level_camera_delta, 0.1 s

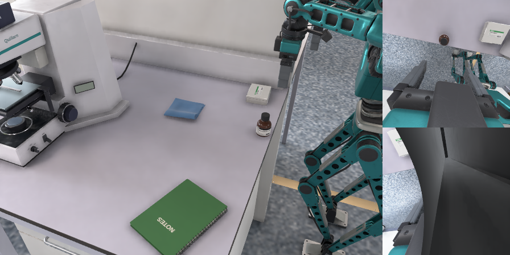R 456 507 1189, 0 100 0, 39 0 92, 94. L 281 495 909, 0 100 1, 37 0 93, 94. Camera 716, 0 60 80, 100 1 0

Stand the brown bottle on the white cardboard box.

R500500500 L501502489501497500500
